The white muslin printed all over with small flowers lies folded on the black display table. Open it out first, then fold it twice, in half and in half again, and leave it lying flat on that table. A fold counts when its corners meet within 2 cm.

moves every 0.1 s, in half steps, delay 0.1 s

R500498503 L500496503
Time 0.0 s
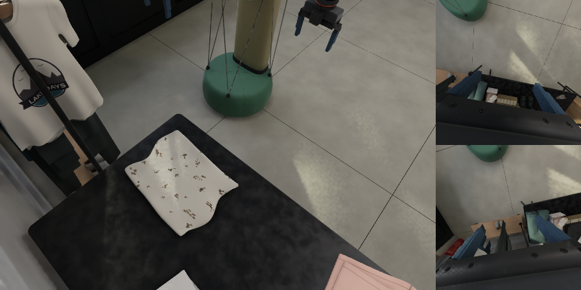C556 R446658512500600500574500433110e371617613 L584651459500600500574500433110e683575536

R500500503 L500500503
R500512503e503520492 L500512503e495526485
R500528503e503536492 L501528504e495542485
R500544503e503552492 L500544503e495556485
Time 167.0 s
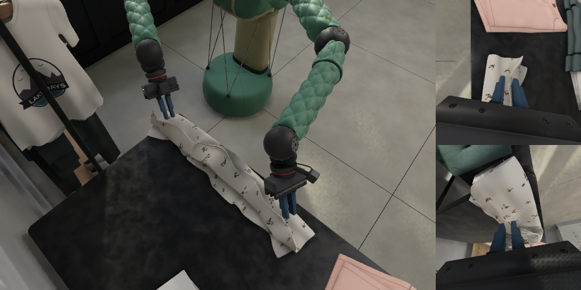C556 R466692407526578443586508550012e423645564 L558693322519578441412487454016e605655468

R514498501 L533494492505526485500
L526494496505520488500
L514494498
L503494503
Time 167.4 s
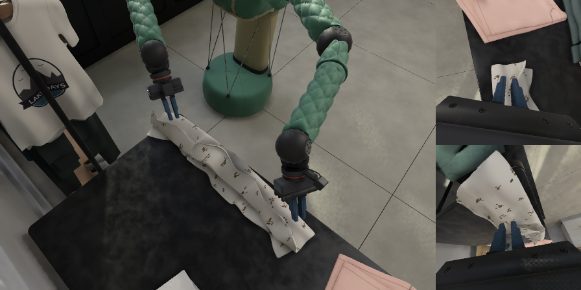C556 R468692407526578444588505546012e424645563 L563693320518579441406496466013e607654469

hold
hold
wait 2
R500494506
hold
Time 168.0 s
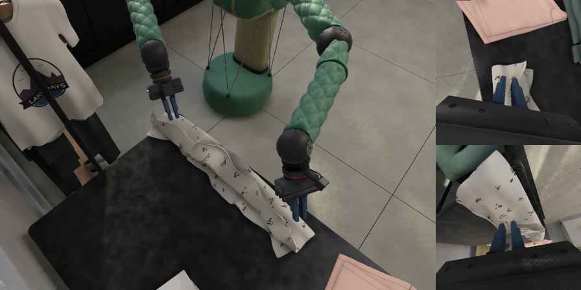C556 R468692407526578444588505547012e424645563 L563693320518579441406496466013e607654469

hold
R501496504 L501494504
hold
R501500504 L501500504
R500522506498500501500 L498522501497500503500
R500546506497500505500 L497544500495500504500
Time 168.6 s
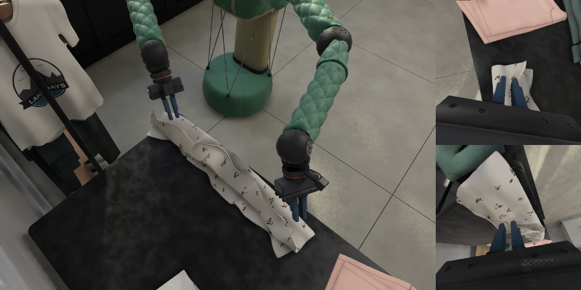C556 R468692407526578444588505547012e423646563 L563693320518579441406496466013e607655469

R500556506 L499556498
R501548504498500504500e524534488 L499548498498500504500
R498536507498500504500e521530487 L498536501498500504500e468522493
R500522506498500504512e524528488 L497520503497500503514
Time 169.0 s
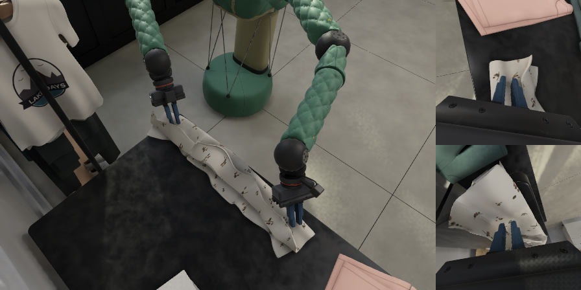C556 R468704408523578442588508547012e423650563 L562705319516578440406492466013e607660469

R495506504497500503500 L493502501495500504500
R492500499497500503520 L486500499498500504528
R486498496 L485498497
R488498495500500500513 L482500497502500499514
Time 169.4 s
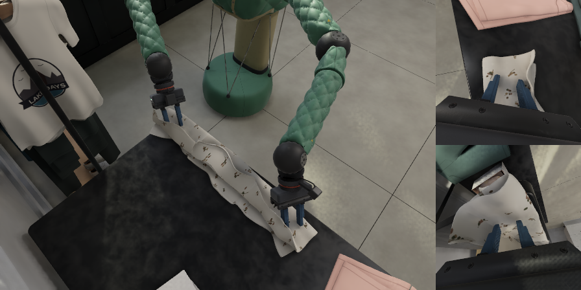C556 R467705408522578441588511546036e423651563 L561706318514578438407490466041e606660468

R486498496503500497500 L482500497502500496500
R486500496503500497512 L482500497502500493515
R486500496502500496500 L482500497
R486498496502500496513 L483500499502500496514
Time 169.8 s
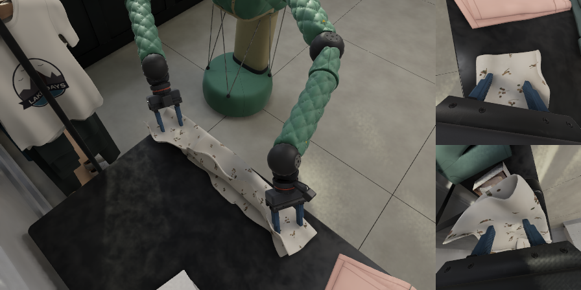C556 R464706406523578442588508547061e424653562 L557706317517578439406493466070e599660467

R486498496 L483500499
R488498495502500499511 L483500499502500499514
R488498495 L483498499
R489498496 L484498500500500500500
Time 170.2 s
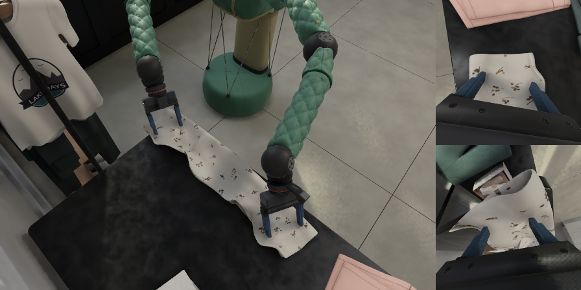C556 R461706404525578443588505547085e426655561 L554706316518578440406496466098e594660466

R492498499500500500500 L489498502
hold
hold
hold
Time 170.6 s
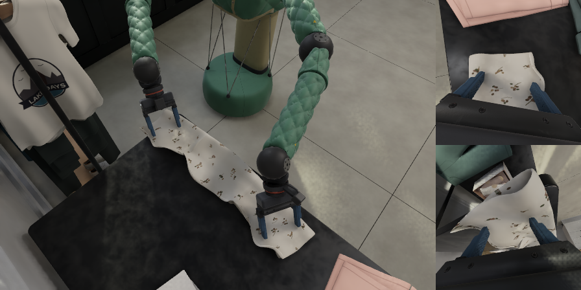C556 R460706404526578444588504547085e426656561 L553706315519578440406496466098e592660466

hold
hold
R497496503492500497506 L498500504502500499500
R494496502482500492511 L497502505503500497500
R490498501480500486500 L495502507503500495500
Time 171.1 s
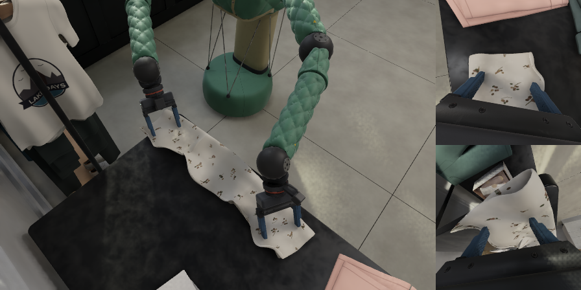C556 R459705404527576441588505547096e423657563 L552706315520578441406498466098e590660466

R493500501481500482500e491548508 L498502507503500495500
R498502501484500482500 L500502506502500496500
R500502503488500484500 L500502506502500496500
R503502503494500490500
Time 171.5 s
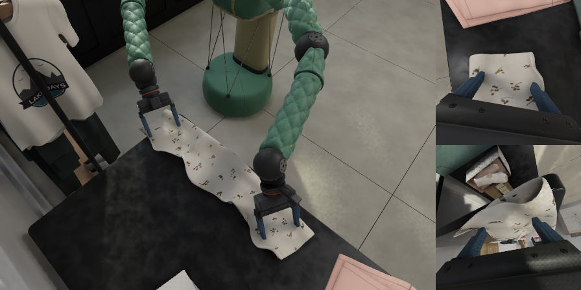C556 R458706403536565433589499547096e417664566 L552707315523578442406502466098e588659466

R501500502495498494496 L500502506502502499504
R506500500496492498500 L500502506500508500500
R507500499499484498500 L498502510500516500500
R507500496500478500500 L496504511502520499500
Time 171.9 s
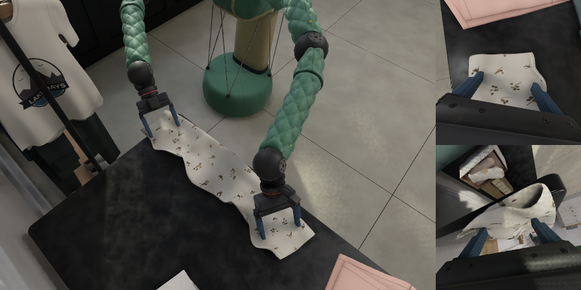C556 R459706403541561432587498550092e418668566 L552707315521578441405502469102e591660466

R507500496500476500497 L498502513502520499503
R509500498500476500500 L495502512502520499500
R508498501502480499500 L496502511502520499500
R507500502502486499500 L495502510
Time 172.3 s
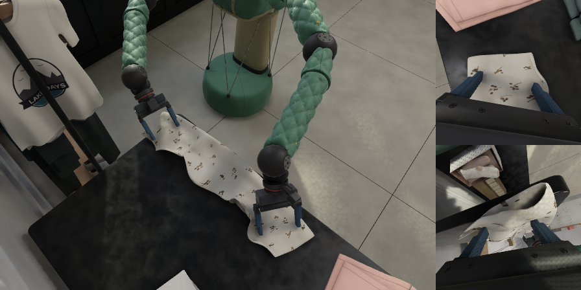C556 R460706402551561439578498563089e426671562 L551707317513578438402503482105e598660467

R504500505
L500502506502502499500
hold
hold
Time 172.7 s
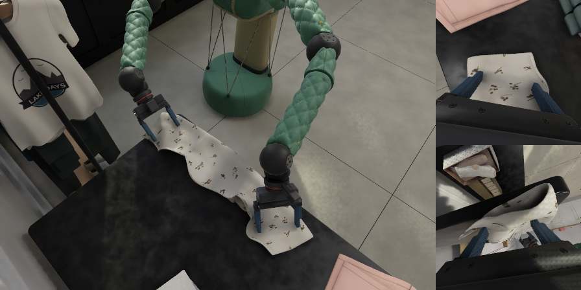C556 R461706401554561442575497566089e428671561 L551707317511578438401503486105e599661467

hold
R497500505501508502504 L503502500502494499497
R494500508501518502500 L504502499502486499500
R492500509500522500500 L503502497502480499500
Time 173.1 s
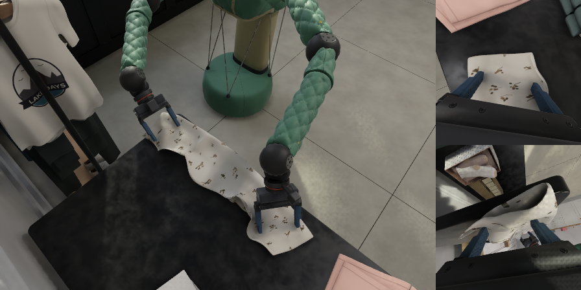C556 R460706402550561439579498562093e424671563 L551707317513578439402502482101e597660467

R494500511500522500503e487492506 L503502497502480499497
R494500511502522499500 L505502496502480499500
R492500509502522499500 L507502499502482499500
R498500507502514499500 L504502502502488499500
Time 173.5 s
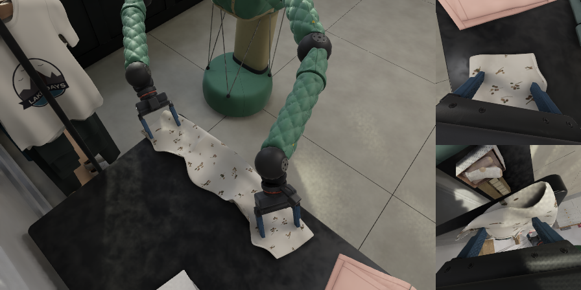C556 R459706403541560431587497549096e417667567 L552707315521578441405502469098e589660466

R498500504503506503500
R500498503505502512500 L503494503497498500500
R500494503509502519494 L501486502494498500500
R501492504512502524500 L493478495492500497500
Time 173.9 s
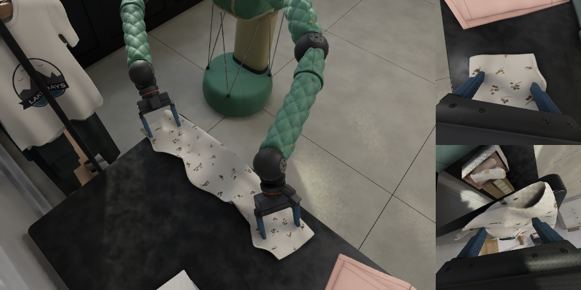C556 R459706403535565432588502547093e417663566 L552706315523577441406502466099e589660466

R502492506515502524494 L481474487489500494500
R504494507517502520500 L477478483488500492500
R504496507516502515500 L480488486488500492500
R504496507511500509500 L488492495
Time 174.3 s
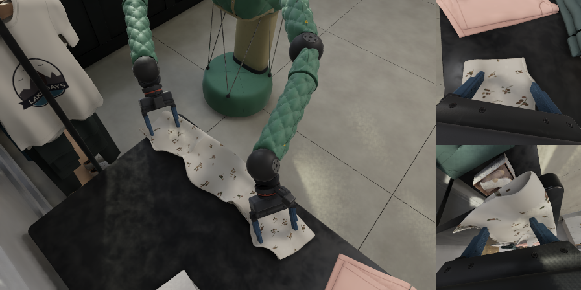C556 R459705403525576439588508546086e423655563 L548703310526571435406504466098e581659465

L497494503496500498500
hold
hold
R500498503 L499494508
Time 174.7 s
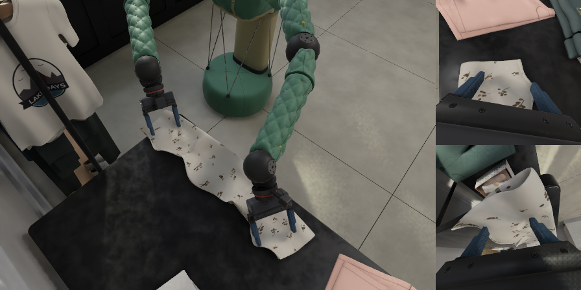C556 R460705404524577441588508547087e424654562 L548703310527570434406504466098e580659465

hold
hold
L498496507
hold
L499494508
